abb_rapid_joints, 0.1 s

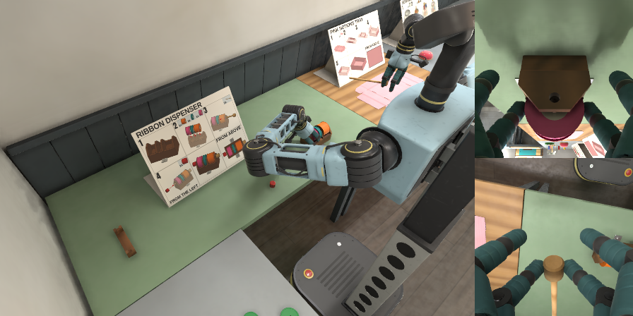R joints 57 109 -38 138 113 -94 -65, 289 -349 265, 1 2 -100, -16 99 2, 48, tips 19 -33 131, 19 32 131, -19 16 134, -19 -17 134. L joints 68 26 -91 97 -97 51 64, 422 -68 52, -2 -55 -84, 100 -5 0, 102, tips 19 59 131, 19 -59 131, -19 -36 134, -19 37 134. Torso joints 679. Base. Camera -117 772 922, 53 -44 -72, -65 -76 -1
T_ROB_R: MoveAbsJ [56.7,109.4,-38.0,137.7,112.5,-94.1,-64.8], vmax, fine, tool0;
T_ROB_R: g_MoveTo 48.4;
T_ROB_R: Set_thumb [18.6,-32.6,130.8];
T_ROB_R: Set_index [18.6,32.0,131.0];
T_ROB_R: Set_middle [-18.6,16.3,133.5];
T_ROB_R: Set_ring [-18.6,-16.8,133.7];
T_ROB_L: MoveAbsJ [67.9,26.2,-91.0,96.8,-97.1,51.0,63.7], vmax, fine, tool0;
T_ROB_L: g_MoveTo 101.9;
T_ROB_L: Set_thumb [18.6,59.3,131.5];
T_ROB_L: Set_index [18.6,-58.8,131.1];
T_ROB_L: Set_middle [-18.6,-35.8,134.3];
T_ROB_L: Set_ring [-18.6,37.1,134.0];
Set_torso [679.1];
Set_base [0.0,0.0,0.0];

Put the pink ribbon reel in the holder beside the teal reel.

T_ROB_R: MoveAbsJ [54.1,108.1,-48.1,134.4,104.8,-83.7,-88.7], vmax, fine, tool0;
T_ROB_R: g_MoveTo 48.6;
T_ROB_R: Set_thumb [18.6,-32.8,130.8];
T_ROB_R: Set_index [18.6,32.3,131.1];
T_ROB_R: Set_middle [-18.6,4.1,129.7];
T_ROB_R: Set_ring [-18.6,-4.3,129.7];
T_ROB_L: MoveAbsJ [71.2,27.2,-89.5,100.1,-96.0,54.7,66.5], vmax, fine, tool0;
T_ROB_L: g_MoveTo 111.7;
T_ROB_L: Set_thumb [18.6,65.3,131.4];
T_ROB_L: Set_index [18.6,-65.8,131.1];
T_ROB_L: Set_middle [-18.6,-52.8,130.3];
T_ROB_L: Set_ring [-18.6,55.1,131.0];
Set_base [-0.1,0.0,0.0];
